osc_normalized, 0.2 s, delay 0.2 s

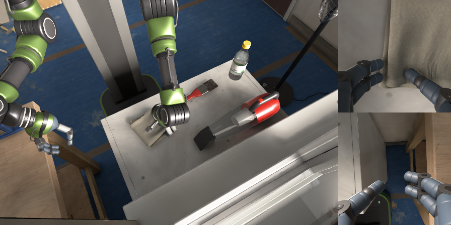R 472 -330 952, 31 1 -95, 3 -100 0, 30, tips 0 -24 146, 12 23 147, -12 23 147. L 527 33 815, 0 0 -100, -96 -28 0, 32, tips 0 25 145, 12 -24 146, -12 -24 146. Camera 866 -78 1633, -43 18 -89, 46 89 -5

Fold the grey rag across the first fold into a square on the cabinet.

[0.000, 0.000, 0.000, 0.000, 0.000, 0.000, 0.53, 0.000, 0.000, 0.000, 0.000, 0.000, 0.000, 0.000, 0.000, 0.000, -0.007, -0.002, -0.001, 0.016, -0.031, -0.007, 0.66, 0.000, -0.012, 0.000, 0.000, 0.007, 0.000, 0.000, 0.009, 0.000]
